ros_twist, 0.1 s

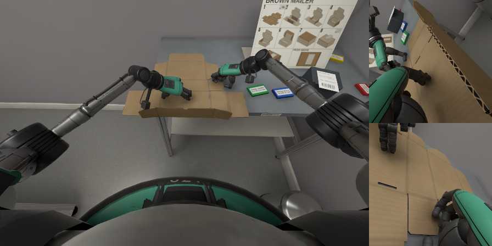R 609 -181 -1, 7 13 -99, 44 89 15, 22, tips 16 21 106, 17 72 108, 6 43 74, -10 40 67, -21 39 60. L 516 40 14, 37 -4 -93, 3 100 -3, 96, tips 16 12 122, 24 -106 124, 6 -106 125, -10 -40 66, -22 -39 60. Base. Head 0 57. Camera 87 1 515, 50 0 -87, 0 -100 0

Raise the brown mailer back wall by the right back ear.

right_twist: {linear: {x: 0.000, y: 0.020, z: 0.000}, angular: {x: 0.00, y: 0.00, z: 0.00}}
right_gripper: {position: 0.024}
right_thumb: {thumb_x: 0.000, thumb_y: 0.000, thumb_z: 0.000}
right_index: {index_x: 0.000, index_y: 0.000, index_z: 0.000}
right_middle: {middle_x: 0.000, middle_y: 0.000, middle_z: 0.000}
right_ring: {ring_x: 0.000, ring_y: 0.000, ring_z: 0.000}
right_little: {little_x: 0.000, little_y: 0.000, little_z: 0.000}
left_twist: {linear: {x: 0.000, y: 0.000, z: 0.000}, angular: {x: 0.00, y: 0.00, z: 0.00}}
left_gripper: {position: 0.088}
left_thumb: {thumb_x: 0.000, thumb_y: 0.000, thumb_z: 0.000}
left_index: {index_x: 0.000, index_y: 0.000, index_z: 0.000}
left_middle: {middle_x: 0.000, middle_y: 0.000, middle_z: 0.000}
left_ring: {ring_x: 0.000, ring_y: 0.000, ring_z: 0.000}
left_little: {little_x: 0.000, little_y: 0.000, little_z: 0.000}
cmd_vel: {linear: {x: 0.000, y: 0.000}, angular: {z: 0.00}}
head: {pan: 0.00, tilt: 0.00}
